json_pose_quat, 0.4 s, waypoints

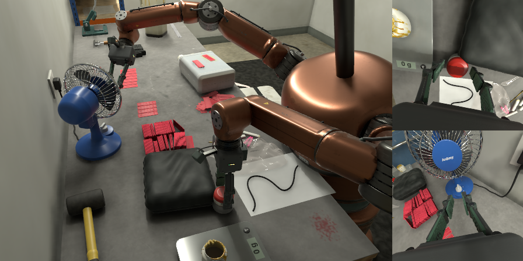R 846 -407 151, 39 73 -56, 88 -47 1, 26. L 590 149 63, 0 0 -100, -13 -99 0, 77. Camera 837 687 727, -23 -76 -60, -96 29 0
{"right": {"position": [0.846, -0.407, 0.151], "rotation": [0.238, -0.757, -0.455, -0.403], "gripper": 0.026}, "left": {"position": [0.590, 0.149, 0.063], "rotation": [0.002, -0.998, 0.066, 0.000], "gripper": 0.077}}

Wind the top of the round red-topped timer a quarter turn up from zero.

{"left": {"position": [0.590, 0.149, 0.061], "rotation": [-0.003, -0.998, 0.066, 0.001], "gripper": 0.068}}
